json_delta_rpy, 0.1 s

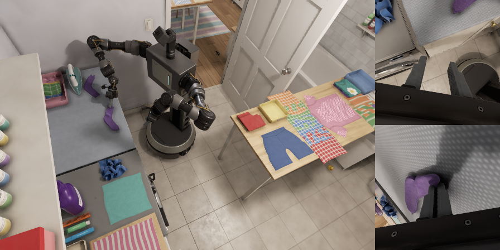R 500 -204 866, 54 34 -77, -65 -41 -64, 3. L 466 220 1070, 35 -35 -87, -80 -59 -9, 38. Base. Camera 924 897 2238, -45 -34 -83, -70 71 9

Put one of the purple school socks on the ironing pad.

{"right": {"position": {"x": -1.1, "y": 2.1, "z": -0.1}, "rotation": {"roll": 0.2, "pitch": -0.1, "yaw": 0.8}}}
